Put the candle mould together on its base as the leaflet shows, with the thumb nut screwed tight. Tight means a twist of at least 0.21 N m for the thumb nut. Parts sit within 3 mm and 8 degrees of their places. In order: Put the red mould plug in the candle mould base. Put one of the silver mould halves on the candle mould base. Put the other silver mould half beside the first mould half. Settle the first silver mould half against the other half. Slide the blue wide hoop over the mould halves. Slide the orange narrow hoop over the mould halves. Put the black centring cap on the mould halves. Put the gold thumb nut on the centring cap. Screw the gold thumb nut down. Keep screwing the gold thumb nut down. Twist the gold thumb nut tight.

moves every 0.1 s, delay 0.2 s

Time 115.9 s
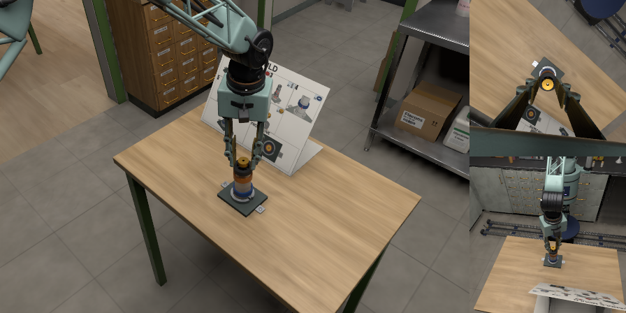C544 R508683439501600499403501522045e446527368

R500500500500469500500
R500500500500469500500
R500500500500469500500
R500500500500469500500
R500500500500470500500
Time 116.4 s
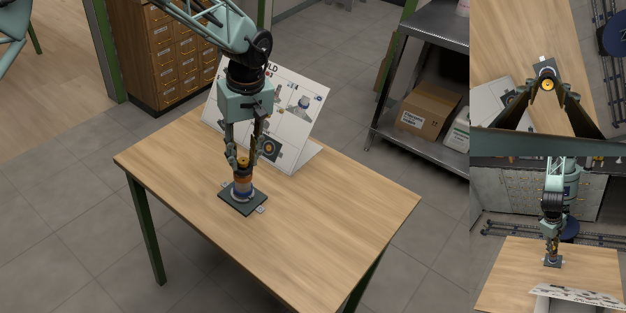C544 R508683439501600499405501469045e445527368

R500500501500470500500
R500500501500469500500
R500500500500469500500
R500500500500469500500
R500500500500470500500
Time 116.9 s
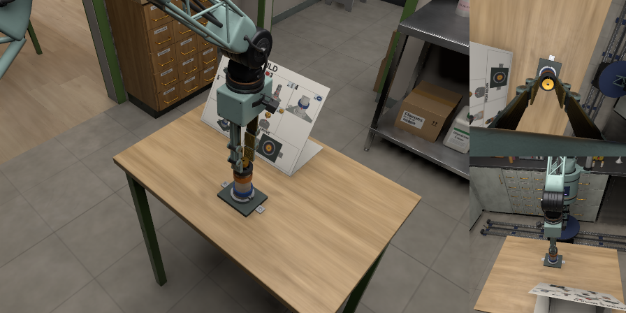C544 R507683439501600500443501418045e445527368

R500500500500470500500
R500500500500469500500
R500500500500469500500
R500500500500469500500
R500500500500469500500
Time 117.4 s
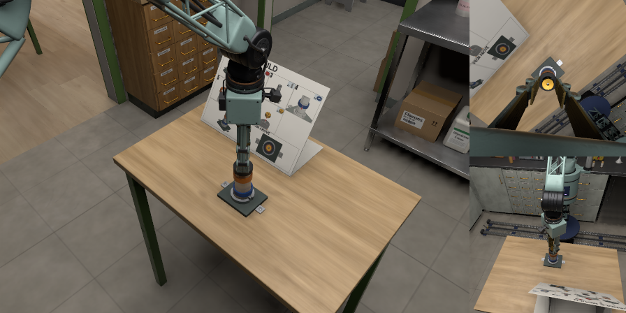C544 R507683438501600501497501400045e445527367

R500500500500470500500
R500501500500470500500
R500500499500469500500
R500500499500469500500
R500500500500469500500
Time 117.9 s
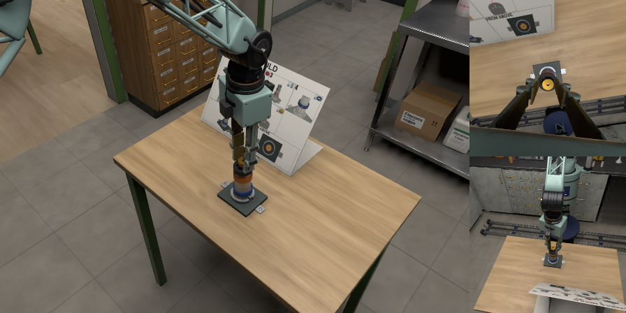C544 R507683438500600501552501415045e445527367

R500500500500470500500
R500500500500470500500
R500500500500469500500
R500500500500474500500
R500500500500486500500
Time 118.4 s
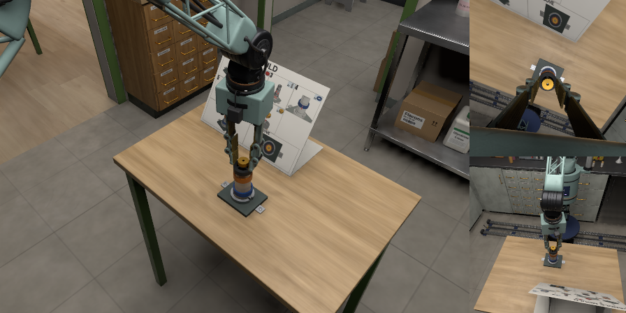C544 R508683437500600502588501452045e445527367

hold
hold
hold
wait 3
R500500499500500500460
R500500499500500500460
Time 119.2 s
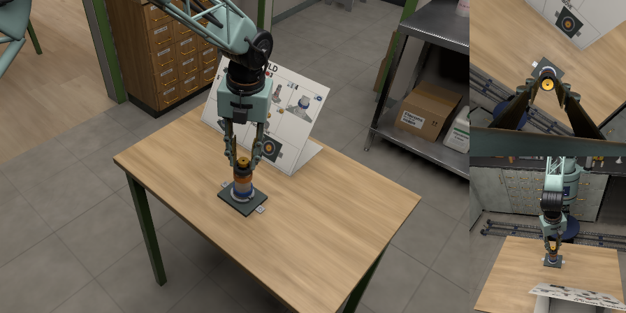C544 R508683437499600501597501475045e445527367

R500500500500500500460
R500500500500500500467
hold
hold
hold
hold
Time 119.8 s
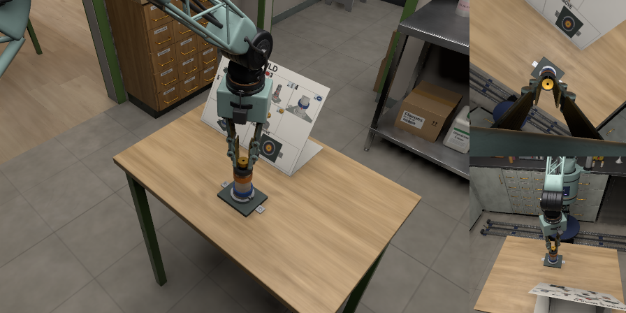C544 R508683437499600501597501475029e445527367

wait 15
R500500500500505500500
R500500500500519500500
R500500501500532500500
R500500501500536500500
R500500501500536500500
R500500500500536500500
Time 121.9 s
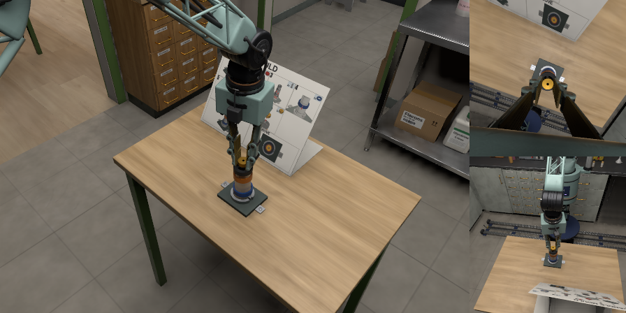C544 R508683437500600501583501445029e445527367

R500500500500536500500
R500500500500536500500
R500500500500536500500
R500500500500536500500
R500500500500536500500
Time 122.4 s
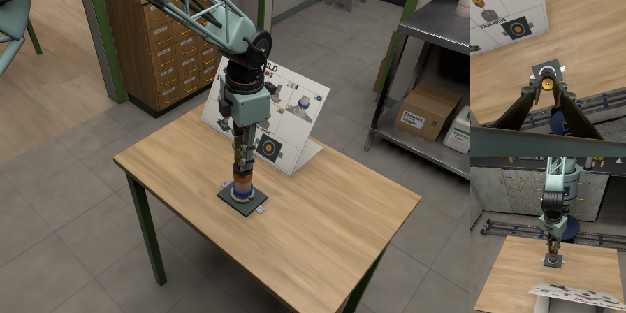C544 R507683438501600501530501405029e445527367

R500500500500536500500
R500500500500536500500
R500500500500536500500
R500500500500536500500
R500500500500536500500
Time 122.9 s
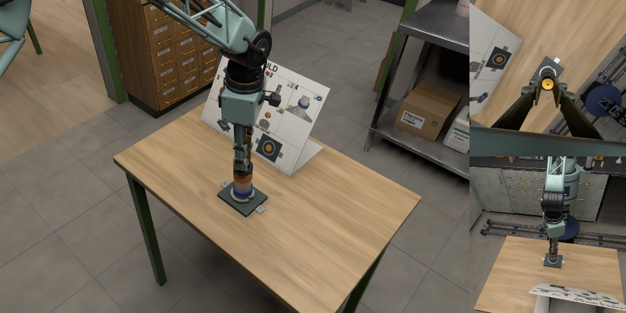C544 R507683438501600501464501407029e445527368

R500500500500536500500
R500500500500536500500
R500500500500536500500
R500500500500536500500
R500500500500536500500
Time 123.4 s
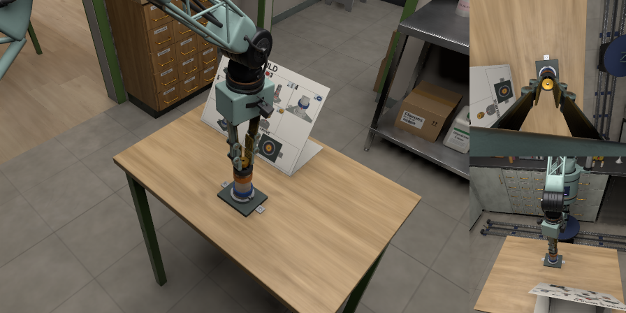C544 R508683439501600500417501445029e445527368

R500500500500537500500
R500500500500536500500
R500500500500532500500
R500500500500518500500
hold
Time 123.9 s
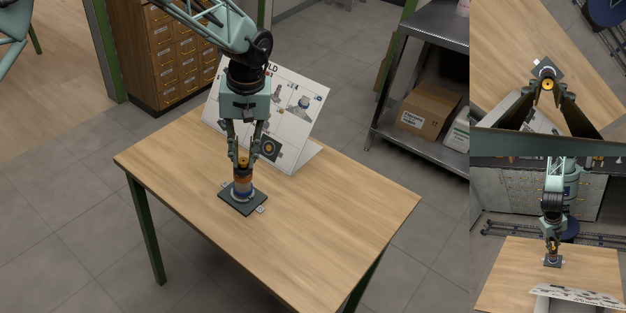C544 R508683439501600499401501515029e446527368

R500500500500500500500
hold
R500500500500500500516
hold
hold
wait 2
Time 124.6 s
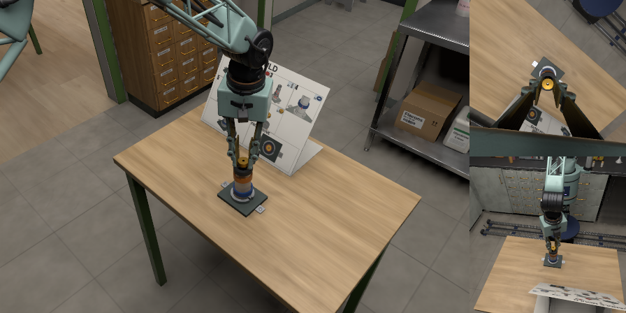C544 R508683439501600499403501525033e446527368

hold
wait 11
R500500500500496500500
R500500500500485500500
R500500500500474500500
R500500500500469500500
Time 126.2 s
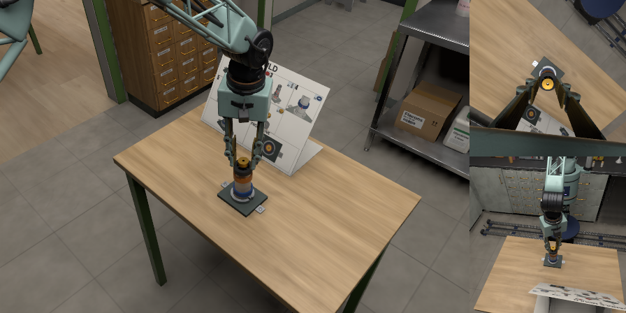C544 R508683439501600499402501520045e446527368

R500500499500469500500
R500500499500469500500
R500500500500469500500
R500500500500469500500
R500500500500469500500
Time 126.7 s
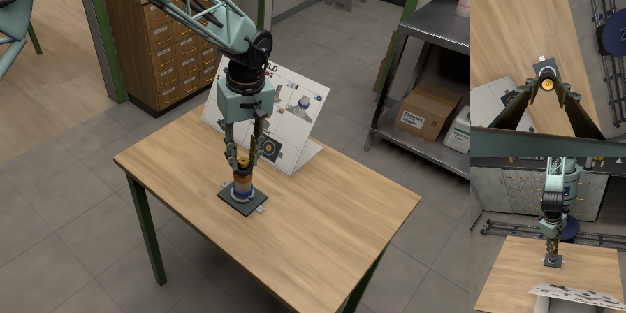C544 R508683439501600499407501464045e445527368

R500500500500469500500
R500500500500470500500
R500500500500470500500
R500500500500469500500
R500500500500469500500
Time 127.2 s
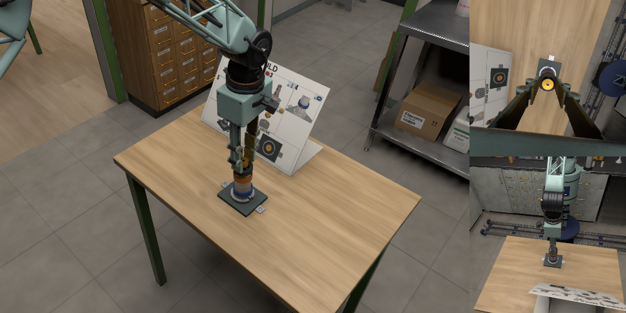C544 R507683438501600500442501419045e445527368

R500500500500469500500
R500500500500470500500
R500500500500470500500
R500501500500469500500
R500500500500469500500
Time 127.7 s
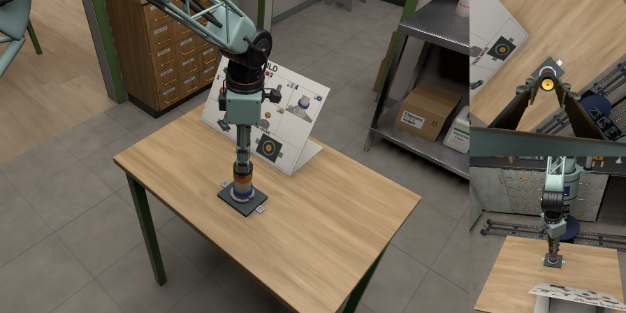C544 R507683438501600501496501400045e445527367

R500500500500469500500
R500500500500469500500
R500500499500470500500
R500500500500470500500
R499500500500469500500
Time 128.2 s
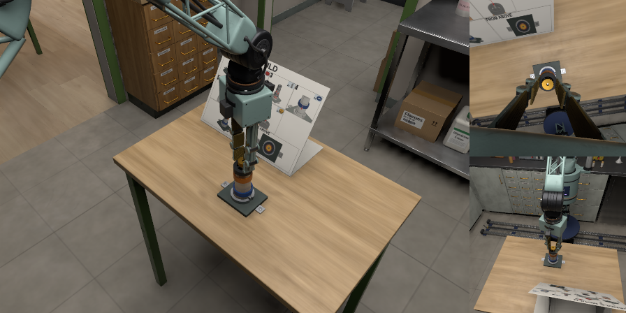C544 R508683438500600502552501415045e445527367

R499500500500469500500
R500500500500470500500
R501500500500470500500
R500500500500473500500
R500500499500484500500
